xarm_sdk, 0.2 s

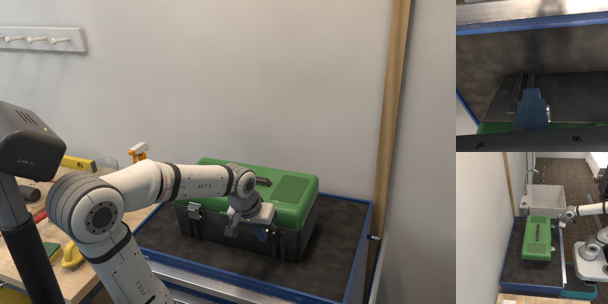R 371 -101 123, 33 -11 -94, 2 99 -11, 0. Camera -412 -432 835, 78 41 -47, 42 -90 -8
arm.set_servo_cartesian([371.1, -101.0, 122.9, -173.5, 19.1, -179.2])
arm.set_gripper_position(0)

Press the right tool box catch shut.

arm.set_servo_cartesian([380.6, -100.4, 131.8, -174.0, 18.9, -179.4])
arm.set_gripper_position(4)
